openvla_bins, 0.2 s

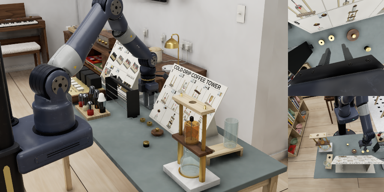R 21 43 1686, 2 94 35, 49 30 -82, 39. Base. Camera 762, -2 -93 -36

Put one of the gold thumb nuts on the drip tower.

131 147 147 129 120 125 91 128 128 128
